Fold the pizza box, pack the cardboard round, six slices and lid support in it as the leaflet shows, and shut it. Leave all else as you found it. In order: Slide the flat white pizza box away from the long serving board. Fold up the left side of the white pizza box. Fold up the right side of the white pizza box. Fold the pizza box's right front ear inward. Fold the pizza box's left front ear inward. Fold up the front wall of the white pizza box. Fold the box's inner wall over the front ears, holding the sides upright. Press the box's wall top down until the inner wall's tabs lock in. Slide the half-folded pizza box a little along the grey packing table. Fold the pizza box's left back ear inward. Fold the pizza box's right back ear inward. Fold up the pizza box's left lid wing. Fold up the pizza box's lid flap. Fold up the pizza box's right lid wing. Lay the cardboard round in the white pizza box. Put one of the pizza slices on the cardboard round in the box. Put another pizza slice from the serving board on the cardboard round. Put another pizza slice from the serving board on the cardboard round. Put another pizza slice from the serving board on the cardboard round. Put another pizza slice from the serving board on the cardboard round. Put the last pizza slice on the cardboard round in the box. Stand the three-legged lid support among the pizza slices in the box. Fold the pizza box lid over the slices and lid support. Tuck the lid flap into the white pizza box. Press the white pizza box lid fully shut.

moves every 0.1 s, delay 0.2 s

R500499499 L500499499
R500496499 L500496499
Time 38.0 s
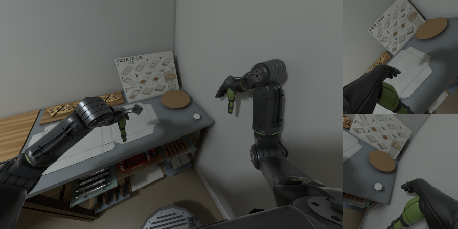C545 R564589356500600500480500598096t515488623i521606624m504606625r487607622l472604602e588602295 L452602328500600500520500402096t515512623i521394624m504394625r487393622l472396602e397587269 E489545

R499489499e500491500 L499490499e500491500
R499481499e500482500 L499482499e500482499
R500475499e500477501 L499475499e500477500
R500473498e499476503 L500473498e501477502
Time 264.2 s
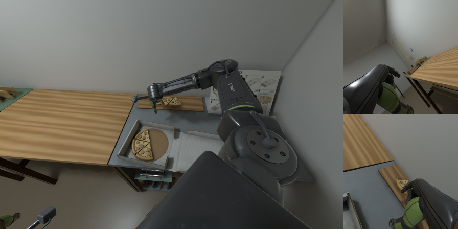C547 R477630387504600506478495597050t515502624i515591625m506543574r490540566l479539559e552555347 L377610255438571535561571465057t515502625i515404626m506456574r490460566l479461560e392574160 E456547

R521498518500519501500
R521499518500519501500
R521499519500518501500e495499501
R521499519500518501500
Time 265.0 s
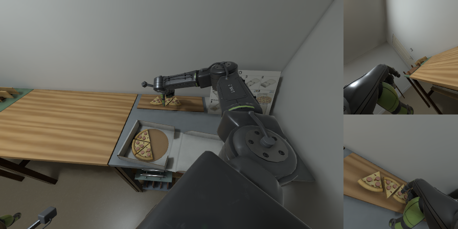C547 R495631404503600502534497594050t515502624i515591625m506543574r490540566l479539559e550556347 L377610254438571535561571465057t515502625i515404626m506456574r490460566l479461560e392574160 E456547

R520498518500518501500
R521501519500518501500
R519510517500516501500
R516518513500513501500
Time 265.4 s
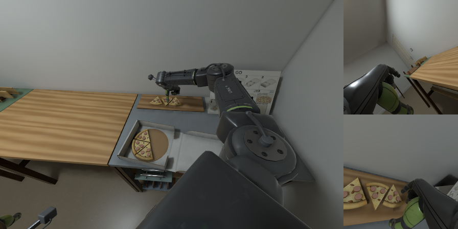C547 R504630413501600501559499581050t515502624i515591625m506543574r490540566l479539559e546558347 L377610254438571535561571465057t515502625i515404626m506456574r490460566l479461560e392574160 E456547

R510513507500508500500
hold
hold
hold
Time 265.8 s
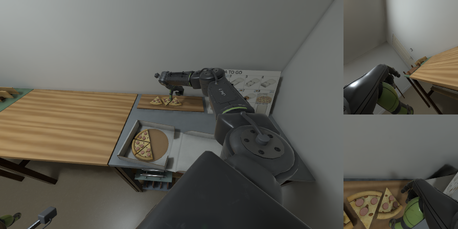C547 R509636418500600500571500570050t515502624i515591625m506543574r490540566l479539559e542562347 L377610254438571535561571465057t515502625i515404626m506456574r490460566l479461560e392574160 E456547

hold
hold
R499498499
hold
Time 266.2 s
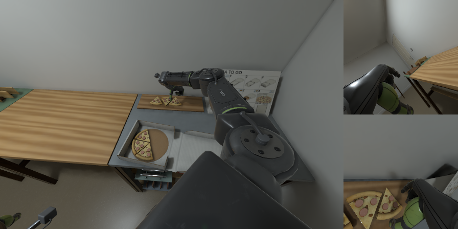C547 R509636418500600500571500570050t515502624i515591625m506543574r490540566l479539559e542562347 L377610254438571535561571465057t515502625i515404626m506456574r490460566l479461560e392574160 E456547

hold
hold
R499512500t500495500i501505500e490505500
R498524502e483512499
R499524502500501500500i500504500
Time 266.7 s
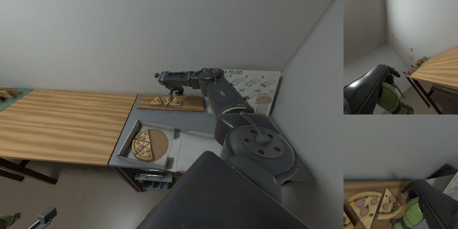C547 R509638418500600500571500570051t515502624i515592625m506543574r490540566l479539559e540562347 L377610255438570535561571465057t515502625i515404626m506456574r490460566l479461560e392574160 E456547

R500518500
R500514498
R501510498
R501505499
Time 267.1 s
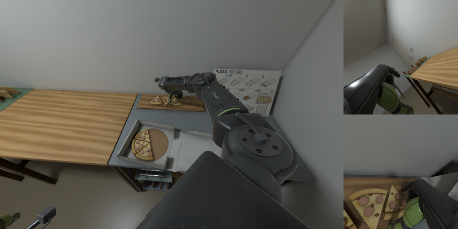C547 R508646418500600499572500570057t515497624i515596625m506543574r490540566l479539559e536568346 L377610254438571535561571465057t515502625i515404626m506456574r490460566l479461560e392574160 E456547

hold
hold
hold
Rt500507500i500494500
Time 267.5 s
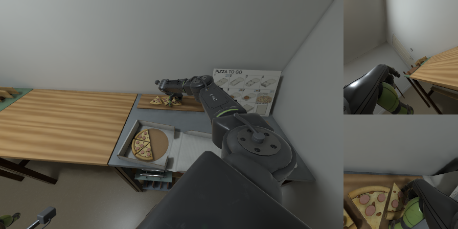C547 R508649418500600500572500570057t515497624i515596625m506543574r490540566l479539559e535569346 L377610254438571535561571465057t515502625i515404626m506456574r490460566l479461560e392574160 E456547

R500499498
Ri500495500
hold
Rt500506501i500494501m500500499r500500499l500500499
Rm500500497r500500497l500500498
Rt500507501i500493501l500500497
R500500499m500500497r500500497
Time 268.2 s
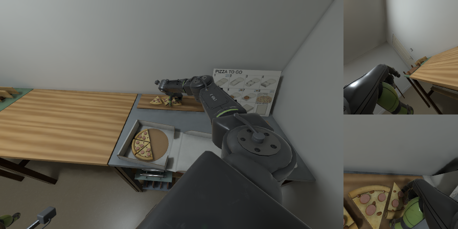C547 R508649418500600500572500570049t515503624i515591625m506543573r490540565l479539559e535569346 L377610254438571535561571465057t515502625i515404626m506456574r490460566l479461560e392574160 E456547

R500501499m500500497r500500497l500501498
R500498499m500500497
R500494499
R500488499i501494500r499501499l500501499
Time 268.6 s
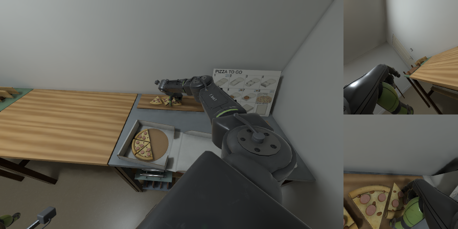C547 R508649418500600500572500570048t515504625i514590626m506544569r490540561l479540556e535569346 L377610255438571535561571465057t515502625i515404626m506456574r490460566l479461560e392574160 E456547

R501481499
R500469497
R499460493500498500500
R495466478500493500500e526477502
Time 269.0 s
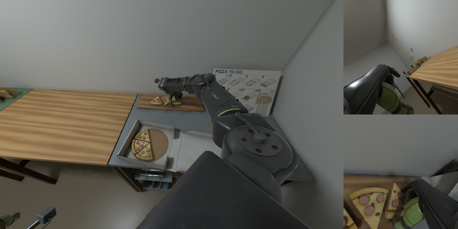C547 R508641418500600500572500570047t515504625i515589625m506543568r490541560l478541555e539564347 L377610254438571535561571465057t515502625i515404626m506456574r490460566l479461560e392574160 E456547

R491479462500489500500e531479499
R490490452500487500500
R490496448499485500500
R489500447499484500500
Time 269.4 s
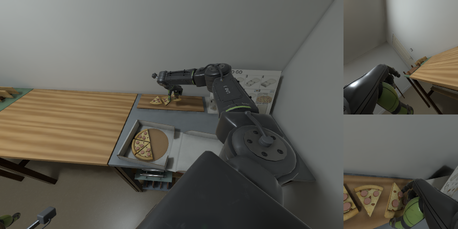C547 R505631404500600501561499580047t515504625i515589625m506543568r490541560l478541555e552556347 L377610254438570535561571465057t515502625i515404626m506456574r490460566l479461560e392574160 E456547

R488500448499484500500
R488500448499485500500
R488499448499485500500
R489499448499485500500e505498499
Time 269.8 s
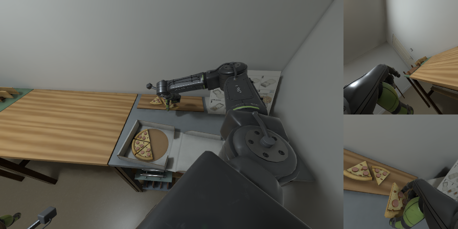C547 R500631384500600500542500591046t515505625i515589625m506543568r490541560l478541555e561556345 L377610255438571535561571465057t515502625i515404626m506456574r490460566l479461560e392574160 E456547

R489499447499484500500e501497500
R488499449500484500500t500504500i500497500
R488498449500485500500t500501500i500496500m500500506r500499506l501498505
R504499512500504500500t500501500i500496500
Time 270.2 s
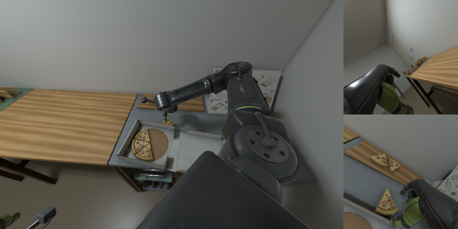C547 R496630361500600500520500598040t515509625i515584626m506543568r490541560l478541555e561555345 L377610255438571535561571465057t515502625i515404626m506456574r490460566l479461560e392574160 E456547

Rt500502500i500496500
R506500516t500501500i500495500l500500501
Rt500502500
Rt500503500i500495500
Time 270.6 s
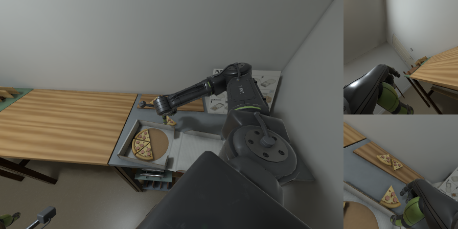C547 R496630362500600501520499598035t515511625i515580626m506543574r490540566l479539560e562556344 L377610255438571535561571465057t515502625i515404626m506456574r490460566l479461560e392574160 E456547

Ri500495500
Rt500503500i500494500
Rt500504500i500494500
Rt500505500i500494500
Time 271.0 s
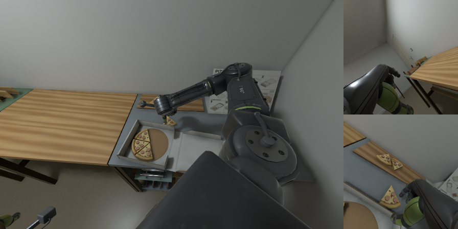C547 R496630362500600501520499598029t515514625i515573626m506543574r490540566l478539560e562556345 L377610255438570535561571465057t515502625i515404626m506456574r490460566l479461560e392574160 E456547

Rt500506500i500494500
Rt500506500i500494500
Rt500506499i500494499
Rt500507499i500493499
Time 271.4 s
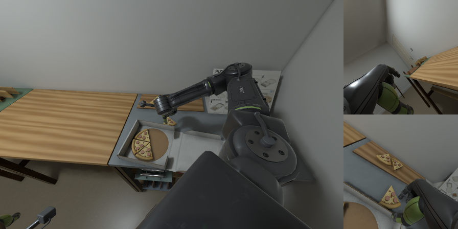C547 R496630362500600501520499598020t515520625i516566626m507543574r490540566l478539560e562556344 L377610255438571535561571465057t515502625i515404626m506456574r490460566l479461560e392574160 E456547

Rt500506500i500494500
hold
Rt500504500i501496500
Rt500506500i501494500
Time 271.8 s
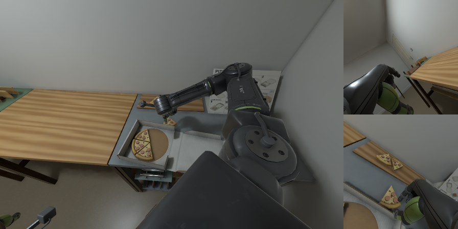C547 R496630362500600501520499598009t515527625i516559626m507543574r490540566l478539560e562556344 L377610255438571535561571465057t515502625i515404626m506456574r490460566l479461560e392574160 E456547

Rt500506500
Rt500506500i501495500
Rt499506500
R501499500500497500500t499493500i498512500
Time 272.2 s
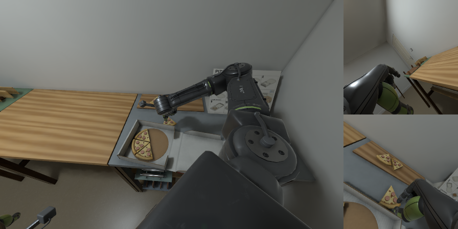C547 R496630362500600501520499598000t515533625i517553626m507543574r490540566l478539560e562556344 L377610255438571535561571465057t515502625i515404626m506456574r490460566l479461560e392574160 E456547

R501500502500490500500t500479500i498526500
R501501503500484500500t500467499i498532500e513495496
R502501504500482500500t500469499i499534499
R502501504500482500500i500522499
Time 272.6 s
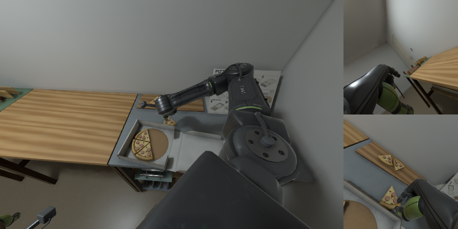C547 R496631363500600500507500600026t515518625i515574626m507544574r490540566l478539560e566555343 L377610255438571535561571465057t515502625i515404626m506456574r490460566l479461560e392574160 E456547

R502501503500482500500
R501501503500483500500
R502501504500483501500
R502501504500482501500
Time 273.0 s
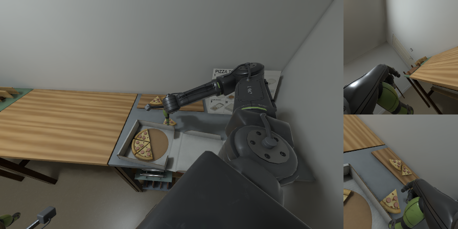C547 R496632365501600500483500598056t515498624i515595625m507544574r490540566l478539560e573554341 L377610255438571535561571465057t515502625i515404626m506456574r490460566l479461560e392574160 E456547

R501501503500482500500
R501502503500483500500
R502502504500483500500
R502502504500483500500
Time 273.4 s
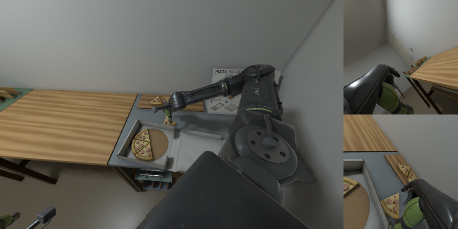C547 R496633367500600500454500589057t515497624i515596625m506544574r490540566l478539560e578554338 L377610255438570535561571465057t515502625i515404626m506456574r490460566l479461560e392574160 E456547

R501502503500483500500
R501504503500482500500
R502505504499482501500
R502509504500484501500
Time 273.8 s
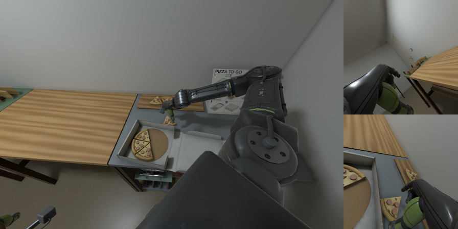C547 R497634369501600500434501575057t515497624i515596625m506544574r490540566l478539560e581554336 L377610255438571535561571465057t515502625i515404626m506456574r490460566l479461560e392574160 E456547

R501518503501486500500
R500525500500490500500
R501528499500495500500e487503508
R501526499
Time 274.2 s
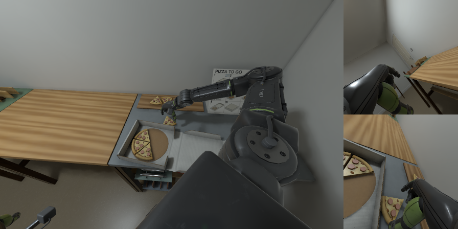C547 R497642371500600500418500557057t515497624i515596625m506544574r490540566l478539560e579555337 L377610255438571535561571465057t515502625i515404626m506456574r490460566l479461560e392574160 E456547

R500519500
R501512499
R501504499
hold
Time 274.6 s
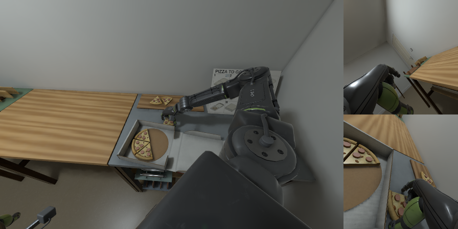C547 R497651371501600500417501556057t515497624i515596625m506544574r490540566l478539560e575557339 L377610255438571535561571465057t515502625i515404626m506456574r490460566l479461560e392574160 E456547

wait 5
R501500499
Ri500499500
hold
hold
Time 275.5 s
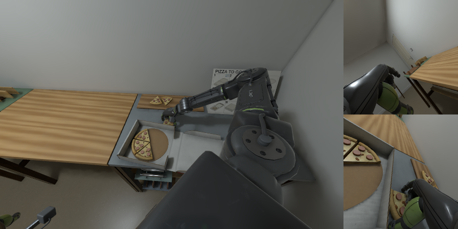C547 R497652371500600500417500556057t515497624i515596625m507544574r490540566l478539560e575558339 L377610255438571535561571465057t515502625i515404626m506456574r490460566l479461560e392574160 E456547

Rt501507500i500493500
hold
R501499499t500507500
Rt500507500i500493500
Rt500507500i500493500
Rt500503501i500496501
Rt500506501i500493501m500500498r500500498l501501498
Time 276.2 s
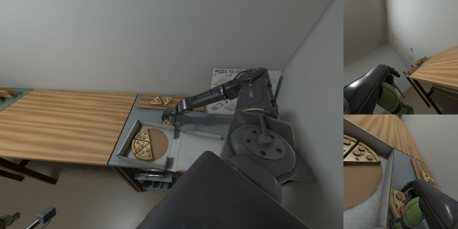C547 R498652371500600500417500556047t515505624i515590625m507544574r490540566l478539560e576558339 L377610255438571535561571465057t515502625i515404626m506456574r490460566l479461560e392574160 E456547

R501500502m500500497r500500497l501500497
R503500508t500507500m500500497l501500497
R505499513m500500497r500500497l500500497
R505499516e498500501
R503499514m500500497r500501498l500501498e498501501
